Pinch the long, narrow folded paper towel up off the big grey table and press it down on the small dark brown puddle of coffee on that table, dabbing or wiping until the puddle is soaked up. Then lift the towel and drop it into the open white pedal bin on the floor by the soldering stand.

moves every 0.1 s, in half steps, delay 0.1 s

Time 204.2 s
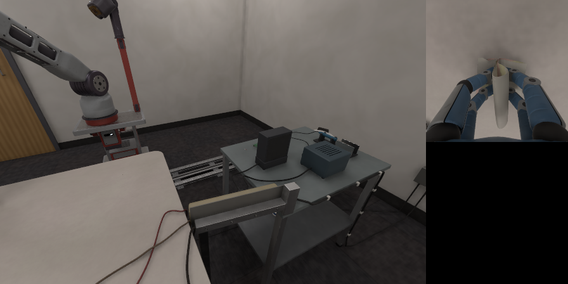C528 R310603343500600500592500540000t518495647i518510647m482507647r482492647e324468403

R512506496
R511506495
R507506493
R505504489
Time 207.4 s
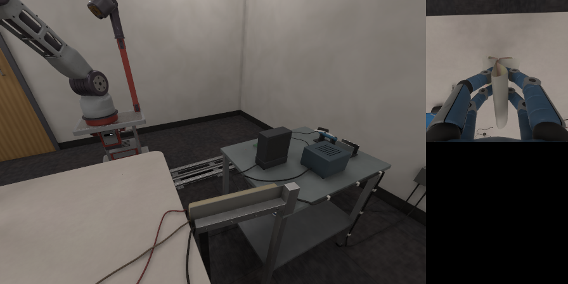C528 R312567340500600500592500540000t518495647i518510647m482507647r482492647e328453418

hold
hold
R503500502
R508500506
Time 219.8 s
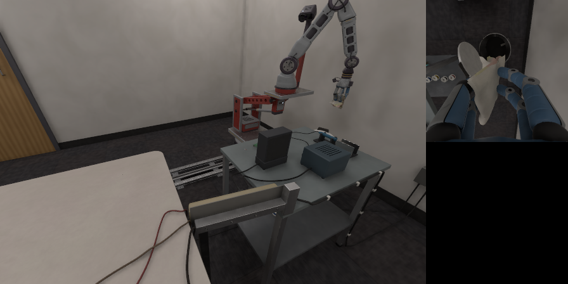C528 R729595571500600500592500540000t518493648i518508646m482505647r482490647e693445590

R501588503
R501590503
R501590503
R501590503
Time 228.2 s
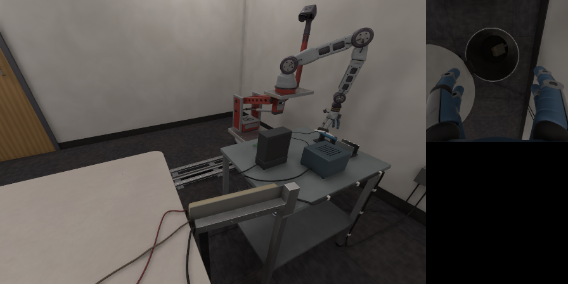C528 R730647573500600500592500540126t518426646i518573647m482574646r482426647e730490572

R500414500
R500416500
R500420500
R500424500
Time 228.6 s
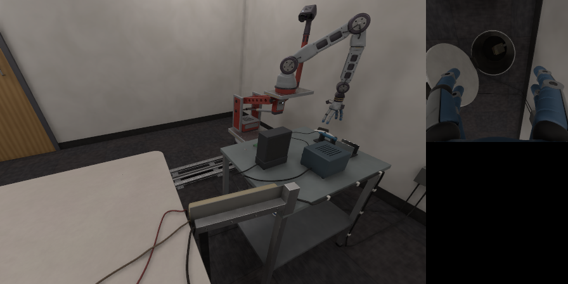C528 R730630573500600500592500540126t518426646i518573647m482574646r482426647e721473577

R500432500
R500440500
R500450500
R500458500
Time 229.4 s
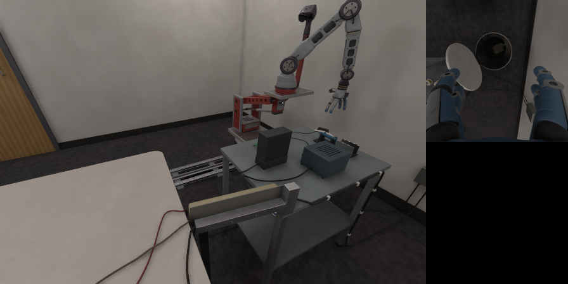C528 R730612573500600500592500540126t518426646i518573647m482574646r482426647e709457583

hold
hold
hold
hold
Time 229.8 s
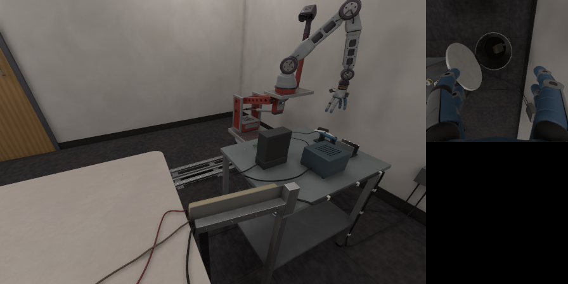C528 R730612573500600500592500540126t518426646i518573647m482574646r482426647e709457583

hold
hold
hold
hold
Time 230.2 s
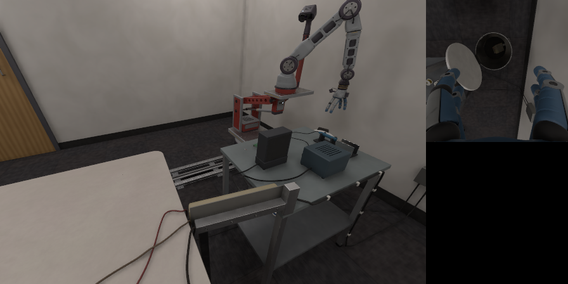C528 R730612573500600500592500540126t518426646i518573647m482574646r482426647e709457583

hold
hold
hold
hold
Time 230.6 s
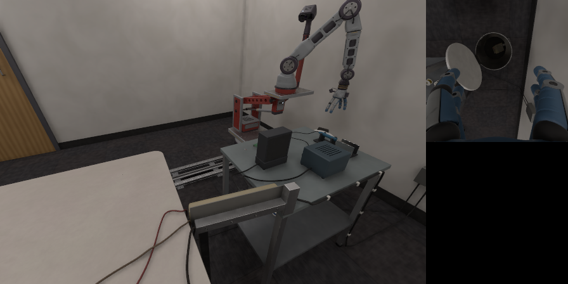C528 R730612573500600500592500540126t518426646i518573647m482574646r482426647e709457583

hold
hold
hold
hold
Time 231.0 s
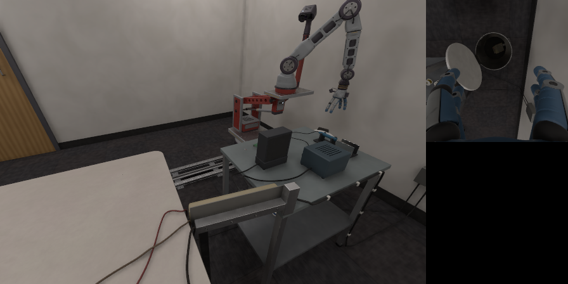C528 R730612573500600500592500540126t518426646i518573647m482574646r482426647e709457583

done
